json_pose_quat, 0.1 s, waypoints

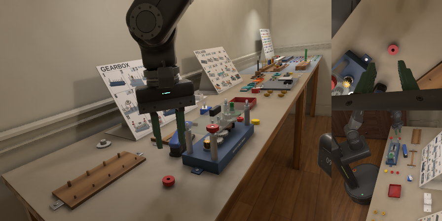R 495 -61 106, 0 0 -100, 96 29 0, 38. Base. Camera 437 336 287, 14 -95 -28, -99 -11 -12
{"arm": {"position": [0.495, -0.061, 0.106], "rotation": [0.002, 0.596, 0.803, -0.001], "gripper": 0.038}, "base": [0.000, 0.000, 0.000]}

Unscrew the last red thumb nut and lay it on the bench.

{"arm": {"position": [0.471, -0.072, 0.138], "rotation": [0.002, 0.753, 0.658, -0.002]}, "base": [0.001, 0.001, 0.000]}
